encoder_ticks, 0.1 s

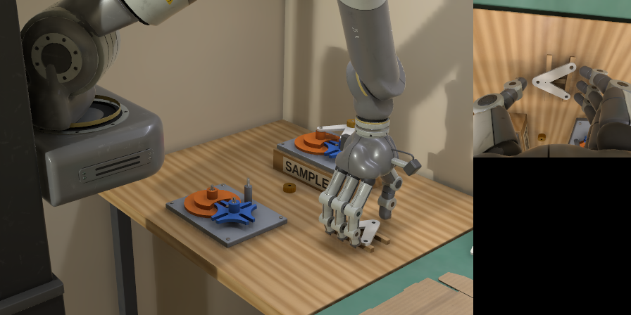R joints 44 53 33 109 -61 40 -169, 545 -145 34, 0 0 -100, -100 -3 0, 97, tips 0 -61 176, 30 59 178, 0 59 178, -30 59 178. Torso joints 832. Base. Camera -360 -906 674, 57 72 -41, 78 -62 -1
2548,2653,2424,3287,1351,2497,130,97,0,-61,176,30,59,178,0,59,178,-30,59,178,832,0,0,2048

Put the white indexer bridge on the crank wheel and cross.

2542,2663,2416,3284,1345,2487,140,97,0,-61,176,30,59,178,0,59,178,-30,59,178,832,0,0,2048
